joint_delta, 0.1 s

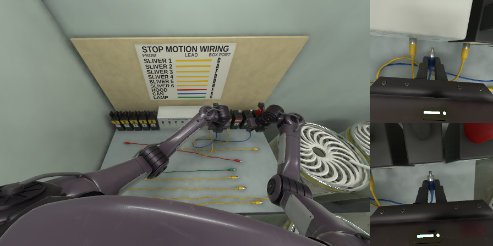R joints 33 12 12 65 -69 -78 43, 622 -301 63, 26 6 -96, 19 -98 -1, 13. L joints 38 -12 -35 60 -36 -81 85, 579 -98 69, 28 -5 -96, 19 -98 10, 13. Torso joints 826. Base. Head 10 52. Camera 131 10 680, 60 11 -79, 17 -98 0

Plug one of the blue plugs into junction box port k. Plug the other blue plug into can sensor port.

R504502493495510505497487 L515500499477499517500487 B500500500
